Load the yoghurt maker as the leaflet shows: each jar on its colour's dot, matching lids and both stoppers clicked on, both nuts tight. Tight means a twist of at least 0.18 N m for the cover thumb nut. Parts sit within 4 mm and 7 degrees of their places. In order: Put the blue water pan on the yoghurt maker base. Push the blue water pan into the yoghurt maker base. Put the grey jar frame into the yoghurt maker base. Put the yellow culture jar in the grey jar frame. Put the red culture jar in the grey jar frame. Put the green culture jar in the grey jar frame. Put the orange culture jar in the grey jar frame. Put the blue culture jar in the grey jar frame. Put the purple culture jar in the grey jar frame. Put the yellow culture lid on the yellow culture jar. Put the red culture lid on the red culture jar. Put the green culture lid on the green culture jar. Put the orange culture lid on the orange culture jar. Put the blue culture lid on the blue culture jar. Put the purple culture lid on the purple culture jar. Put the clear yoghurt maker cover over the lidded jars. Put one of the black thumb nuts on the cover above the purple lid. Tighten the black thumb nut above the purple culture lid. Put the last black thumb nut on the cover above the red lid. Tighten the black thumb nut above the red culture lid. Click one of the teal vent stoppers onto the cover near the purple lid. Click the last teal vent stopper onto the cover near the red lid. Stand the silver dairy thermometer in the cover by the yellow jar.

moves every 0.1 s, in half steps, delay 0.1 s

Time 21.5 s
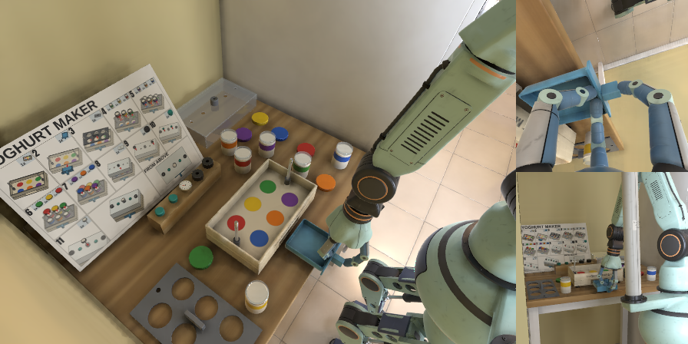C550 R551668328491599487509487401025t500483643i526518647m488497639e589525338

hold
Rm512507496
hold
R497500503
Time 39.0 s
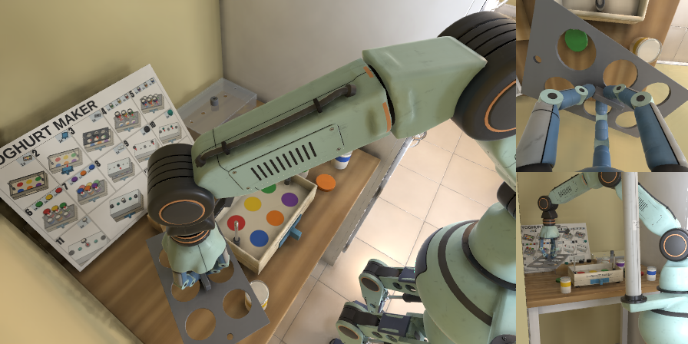C550 R481637308499600500545501411012t500481645i510505646m490505646e562545323

R536468558500538500500
R538474560502536499500
R539478561500538497500i481492488m519492488
R539482561499538498500
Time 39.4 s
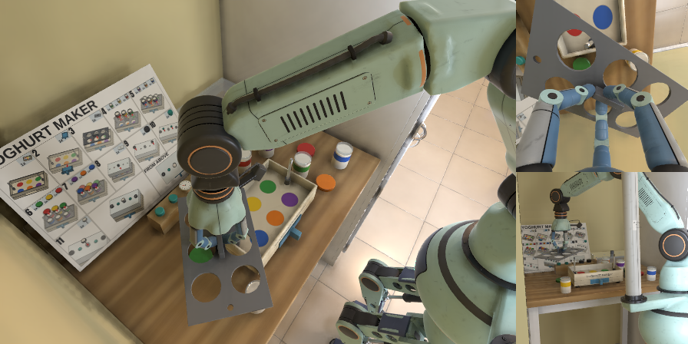C550 R488630319499600500521500402012t500481645i510505646m490505646e571537329

R537484563500538500500
R539486564502538499500
R542486564502538499500
R543486566500538500500
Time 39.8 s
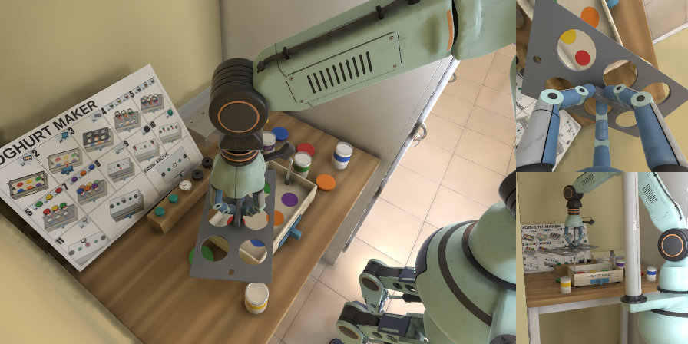C550 R498626335500600500489500401012t500481645i510505646m490505646e579531334

R544486570500538500500
R548492575502538499500
R544516570500534497500
R536538561500532500500
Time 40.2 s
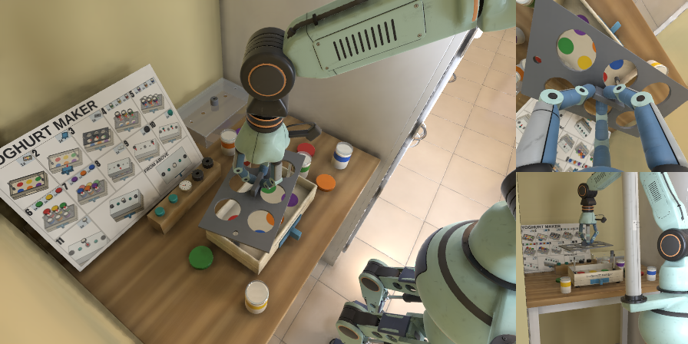C550 R508624350499600500460500408012t500481645i510505646m490505646e587526339

R524546540500524500500
R510538515502514499500i480493488
R503522503502508499500
hold
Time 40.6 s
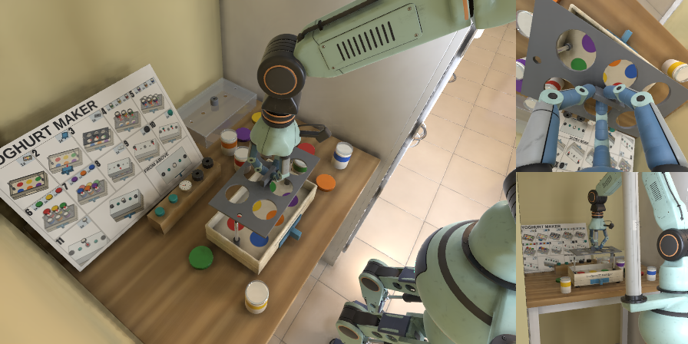C550 R513632359500600500444500417012t500481645i510505646m490505646e587527342

R500500500
hold
hold
R499508498m520493488
